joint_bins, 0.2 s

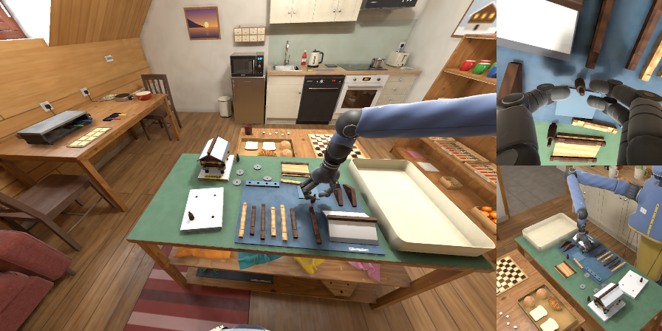R joints 112 51 -123 121 -67 6 61, 637 -301 876, -2 9 -100, -12 99 9, 28, tips 0 -26 158, 15 25 160, -15 24 160. Torso joints 652. Base. Camera 140 -32 1479, 76 5 -65, 4 -100 -2

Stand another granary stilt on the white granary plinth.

125 126 124 127 133 123 128 48 128 128 128 128 128 128 128 128 128 128 128 128 128
